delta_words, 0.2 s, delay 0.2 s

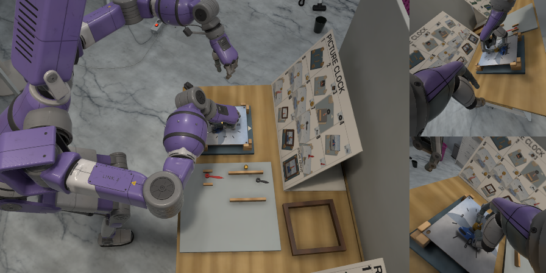R 32 1008 624, 0 100 1, 98 0 17, 7, tips 15 31 107, 23 61 108, 6 44 68, -10 40 60. L 32 966 820, 0 100 0, -64 0 77, 16, tips 15 -25 125, 15 -68 125, 6 -43 74, -10 -41 66. Base. Camera 1043, -3 86 50, 100 4 0

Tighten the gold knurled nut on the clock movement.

R down 1 away 2 tipaway 0 close 7t506512494i497489494m500500496r500500497 L right 0 close 1t500499500i500500500m500500500r500500500 B500500500
